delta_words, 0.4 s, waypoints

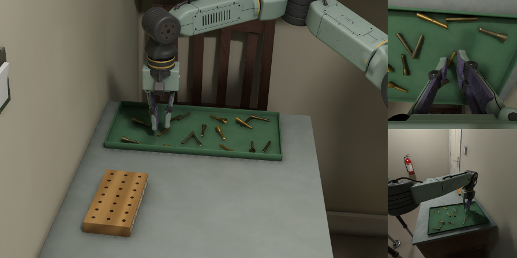R -51 744 1378, 1 100 5, -100 1 3, 16. Base. Camera 790, 2 49 87, 100 -4 0

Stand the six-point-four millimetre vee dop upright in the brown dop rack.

R down 6 tipnear 1 cw 28 tipleft 1 B500500500
